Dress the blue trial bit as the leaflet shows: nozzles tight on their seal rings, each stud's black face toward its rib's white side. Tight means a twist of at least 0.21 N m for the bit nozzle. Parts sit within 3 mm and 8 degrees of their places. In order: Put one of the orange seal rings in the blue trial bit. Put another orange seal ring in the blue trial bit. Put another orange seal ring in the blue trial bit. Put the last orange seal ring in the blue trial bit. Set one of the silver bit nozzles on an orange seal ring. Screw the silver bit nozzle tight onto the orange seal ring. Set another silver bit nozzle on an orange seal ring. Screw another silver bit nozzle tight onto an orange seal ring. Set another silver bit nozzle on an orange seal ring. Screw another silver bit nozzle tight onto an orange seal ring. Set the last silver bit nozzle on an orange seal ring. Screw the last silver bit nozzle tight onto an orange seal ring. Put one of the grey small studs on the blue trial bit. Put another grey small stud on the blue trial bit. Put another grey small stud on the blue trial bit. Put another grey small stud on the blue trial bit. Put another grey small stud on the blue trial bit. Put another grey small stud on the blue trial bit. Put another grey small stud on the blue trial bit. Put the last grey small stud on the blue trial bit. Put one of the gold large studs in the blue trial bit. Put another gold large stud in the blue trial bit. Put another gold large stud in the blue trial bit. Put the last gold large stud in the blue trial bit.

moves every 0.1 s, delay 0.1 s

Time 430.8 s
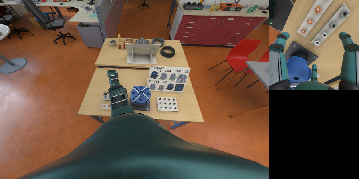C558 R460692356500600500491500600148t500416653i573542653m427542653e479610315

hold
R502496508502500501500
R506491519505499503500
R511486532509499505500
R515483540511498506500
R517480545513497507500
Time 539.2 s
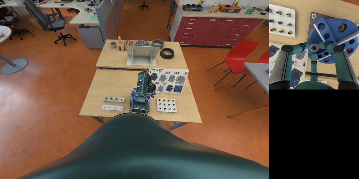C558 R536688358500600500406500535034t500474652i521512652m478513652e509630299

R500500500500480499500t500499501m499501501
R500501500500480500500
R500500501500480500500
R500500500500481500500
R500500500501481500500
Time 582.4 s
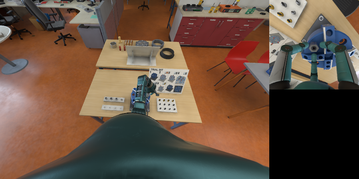C558 R536688358500600500401500485038t500473652i524514652m476514652e508636290

R500501500500481500500
R500500500501481500500
R500501500501480500500
R500500500500480500500
R500500500500480500500
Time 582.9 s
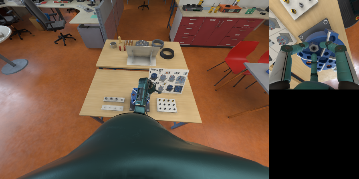C558 R536689358500600500413500451038t500473652i524514652m476514652e508639285

R500499500500481500500
R500500500500481500500
R500500500501480500500
R500501500501481500500
R500502500500482500500
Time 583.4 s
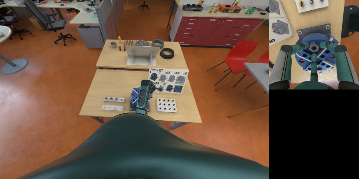C558 R536689358500600500435500424038t500473652i524514652m476514652e509640281

R500503500500484500500
R500505500500488501500
R499504500500493501500
R499503500500496500500
R500502499500497500500
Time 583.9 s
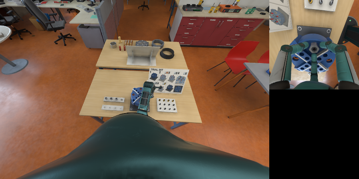C558 R536690358500600500452500412038t500473652i524514652m476514652e510641279

hold
hold
hold
Rt500505500i497498500m504498500
hold
Rt500505500i497498500m504498500
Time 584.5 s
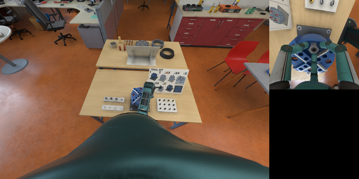C558 R536691358500600500454500411035t500475652i523513652m478513652e510641279

Rt500505500i497498500m504498500
Rt500505500i497498500m504498500
Rt500499500i496498500m504498500
Ri496498500m501500500
Rt500502499i501500500
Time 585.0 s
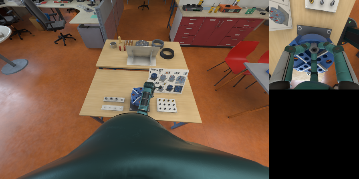C558 R536691358500600500454500411026t500477653i518510653m482511653e510641279

Rt500509497i494497497m507496496
Rt500513495i488493493m514492493
Rt500513495i487492493m514492493
hold
Rt500511495i488493494
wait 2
R500499500500504500500
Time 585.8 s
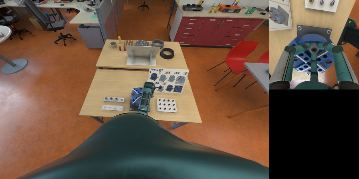C558 R536691358500600500454500411023t500480652i517510651m483510652e510641279

R500499500500508500500
R500499499500513500500
R500499499500517500500
R500499499500519500500
R500499500500519500500i488494494m514493493
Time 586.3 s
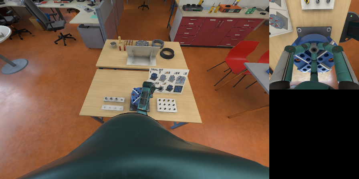C558 R536691358500600500437500422023t500480652i517510651m483510652e509640280

R500499500500519500500m514493493
R500499499500519499500i488494494m514493493
R500499500500519499500t500512495i488494494m514494493
R500499500499519500500i488494494m514494493
R500499500499518500500i488494494m514494493
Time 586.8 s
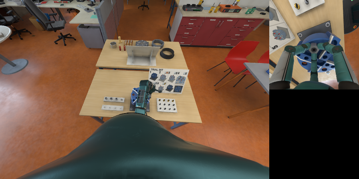C558 R536691358500600500415500447023t500480652i517510651m483510652e508639284

R501499500500518500500i488494495m514494494
R501499500500519500500i488494495m514494494
R501499500500519500500i488494494m514494493
R500500500500519500500i487494494m515493493
R500500500500519500500i487494494m515493493
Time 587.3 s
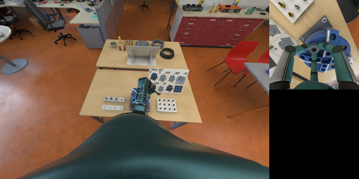C558 R536691358500600500402500478023t500480652i517510652m483510652e508636289

R500500500500519500500i488495494m514494493
R500500499499518500500i487495494m514494493
R501500499499518500500i487495494m514494493
R501500500500519500500i488495494m514494493
R501500499500519500500i487495494m515495493
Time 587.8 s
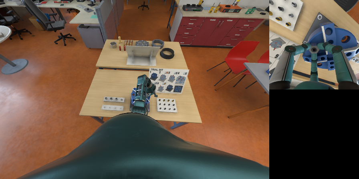C558 R536691358500600500401500511023t500480652i517510652m483510652e509633295

R501500499500519500500t500513494i485494493m516494492
R501500500499519500500t500511495i487495494m515495493
R501499500499519500500t500513494i485494493m517494492
R500499500500519500500t500514494i484493492m518493491
R500499500500518500500t500516493i482492491m520492490
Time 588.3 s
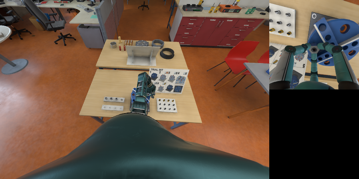C558 R536691358500600500410500544023t500481652i517510652m483510652e510628301

R500499499500515501500i482492491m520492490
R500500499500512501500t500511495i487495494m515495493
R500500499500509500500i487496494m515495493
R500499499500506500500i487496494m515495493
R500499499500503500500i487496494m515496493
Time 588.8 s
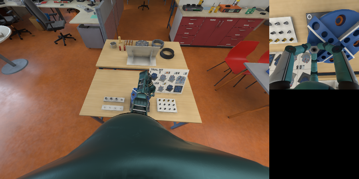C558 R536691358500600500422500563023t500481652i517510652m483510652e511626304

Rt500513494i485495493m517495492
Rt500514493i483494492m519494491
Rt500516492i481493490m521493489
Ri481493491m521493490
Ri481493491m521493490
Ri481493491m521493490
Ri481493491m521493490
Ri481493491m521493490
Rt500513494i485495493m517494492
R500499500t500505498i494498497m507498497
R500497500t500499500i501500500m499500500
R500495500500498500500t500499500
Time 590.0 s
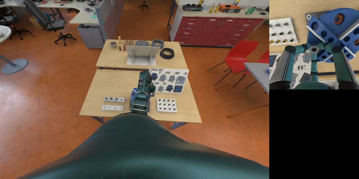C558 R536691358500600500423500564025t500480653i518510652m482510652e511625304

R500493500500494500500t500499500i501501500m499501500
R500494500500489500500t500498500i502501500m499501500
R499497500500484500500t500495500i504502500m496502500
R499500499500481500500t500494500i504503500m495503500
R500500500500480500500
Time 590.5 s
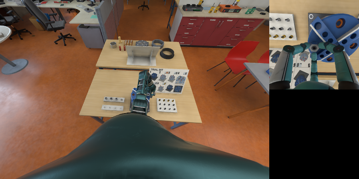C558 R536688358500600500411500546034t500474653i522513652m478513652e510628301

R500500500500480500500i502501500
R500500500500480500500
R500500499500480500500
R500500500501480500500
R500500499501481500500
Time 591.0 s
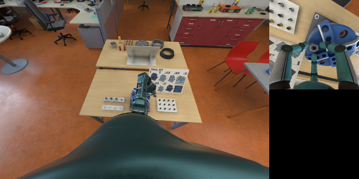C558 R536688358500600500401500513039t500472653i524514652m476514652e508633295

R500500499500481500500
R500500500500480500500
R500500500500480500500
R500500500500480500500
R500500501501480500500
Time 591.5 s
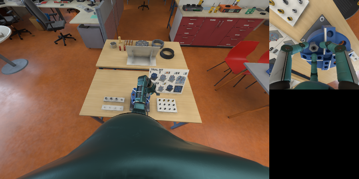C558 R536688358500600499403499478039t500472653i524514652m476514652e508636289

R500500500501481500500
R500500499500481500500
R500500499500481500500
R501500500500480500500
R500501500500480500500
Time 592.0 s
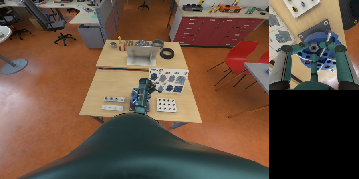C558 R536688358500600500416500445039t500472653i524514652m476514652e508639284

R500501501501480500500
R500500500501481500500
R500500499500481500500
R500501500500481500500
R500503500500482500500
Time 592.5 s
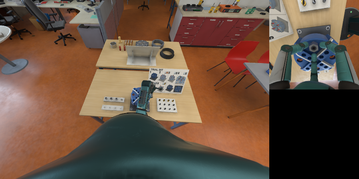C558 R536689358500600500440500420039t500472653i524514652m476514652e509640281

R500504500500487500500
R500505500500491500500
R500504500500494501500
R499503499500496501500
hold
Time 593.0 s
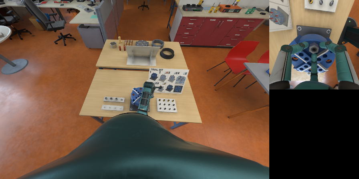C558 R536691358500600500454500411039t500472653i524514652m476514652e510641279

hold
hold
Rt500506500i496498500m504497500
hold
Rt500506500i496498500m504497500
Rt500500499i496498500m505497500
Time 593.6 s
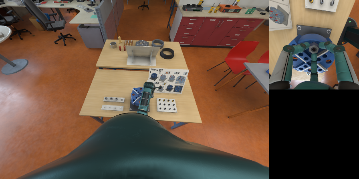C558 R536691358500600500454500411030t500477653i520512652m480512653e510641279

Ri496498500
Rt500502499i499500500m501500500
R500500500t500508498i494496497m506496497
Rt500513495i488493493m512493493
Rt500513495i487492493m513492493
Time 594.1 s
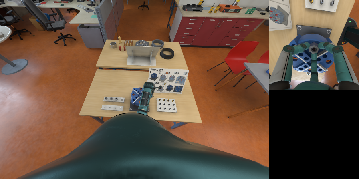C558 R536691358500600500454500411026t500478652i518511652m482510652e510641279

R500500500m513492493
Rm513492493
Rt500512495i487492493
Ri487492493m514492493
R500500500500502500500t500513495i486492493m514491492
R500499500500505500500i486491493m515491492
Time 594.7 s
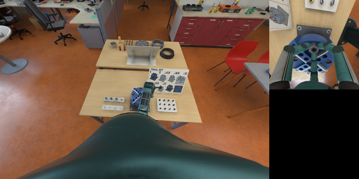C558 R536691358500600500454500411025t500479652i518510651m483510652e510641279

R500499500500510500500m515491492
R500499500500515500500t500514494i486491492m515490491
R500499500500518500500i485491492m516490491
R501499500500519500500i485490492m516490491
R501499500500519500500
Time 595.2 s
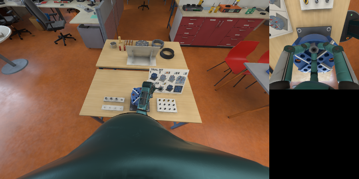C558 R536691358500600500435500424024t500479652i518510652m483510652e509640281

R501498500500519499500t500514494i484490492m517490491
R500498500500519499500t500515493i484490491m518489490
R501499500500518500500i484490491m518489490
R500499499500518500500i484490491m518489490
R500498499500519500500
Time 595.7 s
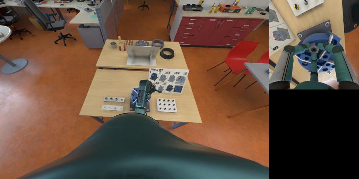C558 R536691358500600501414500449024t500479652i517510652m482510652e508639284

R500498500499519500500
R500499500499519500500
R500499500500519500500
R500499500500519500500
R500499500500518500500
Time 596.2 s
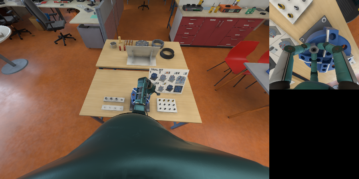C558 R536691358500600500402500481024t500479652i517510652m482510652e508636290

R500499500500518500500
R501499500500519500500
R501499500500519500500
R501499500500519500500
R501499500500519500500
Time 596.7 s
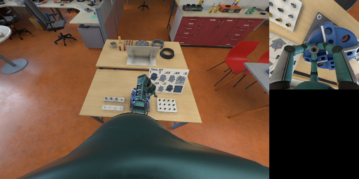C558 R536691358500600500401500511024t500479652i517510652m482510652e508633294

R501499500500519500500
R501499500499519500500
R501499500499519500500
R501499500500518500500t500514494i484490491m518488490
R501499499500517500500i483490491m518488490
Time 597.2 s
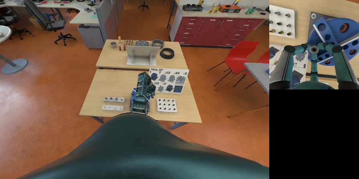C558 R536691358500600500411501546024t500479652i517510652m483510652e510628301

R501499499500515501500m518488490
R500500499500511501500m518488490
R500500499500508500500m518488489
R501500499500505500500
hold
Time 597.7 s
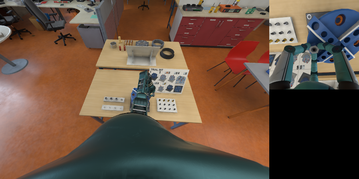C558 R536691358500600500422500563024t500479652i517510652m482510652e511626304

Rm518488490
Rm518488490
Rm518488489
Rm518488489
Ri483490490m518488489
Rm518488489
Rm518488489
Rm518488489
R501499499t500508497i490494495m511493494
R501498500t500501499i498499499m502499499
R501496500500498500500t500499500i501500500m499500500
R501493500500496500500t500499500i501501500m499501500
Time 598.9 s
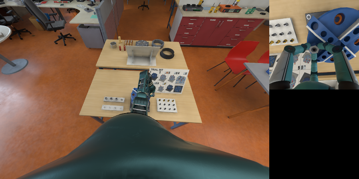C558 R536691358500600500423500564026t500478652i519511652m482511652e511625304

R500493499500492500500t500498500m499501500
R500496499500486500500t500497500i501501500m498501500
R500499499500481500500t500495500i504502500m496502500
R500501500500480500500m496502500
R499501500500480500500
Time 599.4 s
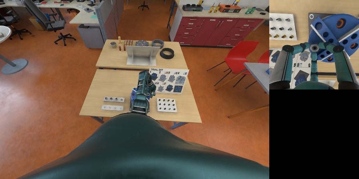C558 R536688358500600500411500546034t500474652i522513652m478512652e510629300

R499501500500480500500t500499500
R500500499500480500500
R500499500500480500500
R500499500500480500500
R500499500500481500500
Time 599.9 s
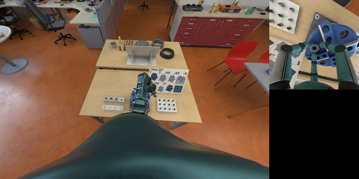C558 R536688358500600500401500512038t500472652i524514652m476514652e508633295

R500500499500481500500
R500500500501480500500
R500501500501480500500
R500500500500481500500
R500500500500481500500
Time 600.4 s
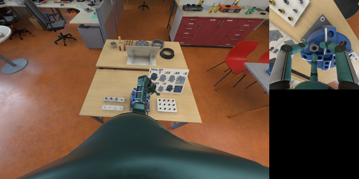C558 R536689358500600500403500477038t500472652i524514652m476514652e508637289

R500500501500480500500
R500501500500480500500
R501500500500480500500
R501500500501481500500
R500500500501481500500
